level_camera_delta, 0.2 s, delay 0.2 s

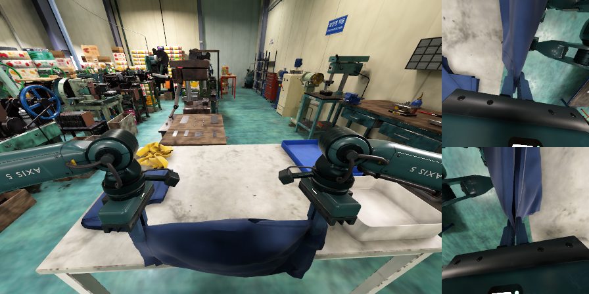R 220 340 208, 0 99 -12, -4 12 99, 5. L -181 338 193, 0 99 -12, 4 -12 -99, 9. Base. Head -8 30. Camera 528, 0 50 87, 100 0 0

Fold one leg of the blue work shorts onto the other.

R501557498495500500495 L499558497495500500491 B500500500
